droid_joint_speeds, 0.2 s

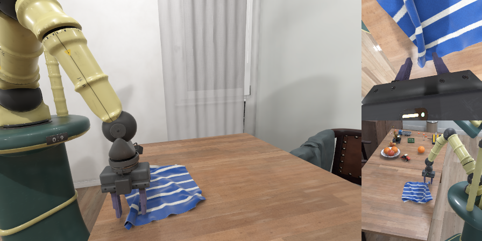R joints 6 56 20 109 -47 23 -82, 519 71 31, 1 0 -100, 74 67 0, 52. Torso joints 680. Camera 847 -144 339, -57 80 -21, 82 57 -5

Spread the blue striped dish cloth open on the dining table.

[0.08, -0.26, 0.17, 0.09, 0.25, 0.23, 0.06, 0.44, 0.000]
